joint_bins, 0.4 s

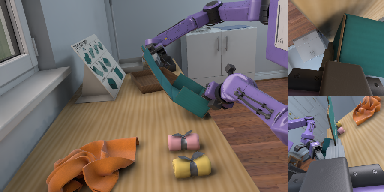R joints 95 60 65 84 26 -79 -60, 535 -184 956, -2 99 -15, 90 -5 -43, 2. L joints 49 41 94 126 17 35 -22, 368 -87 824, 30 -83 -47, 81 -4 59, 14. Torso joints 685. Base. Camera 535 733 1172, 6 -93 -35, -99 -3 -11

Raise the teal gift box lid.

132 155 132 166 106 155 75 1 128 128 128 128 128 128 128 0 128 128 128 128
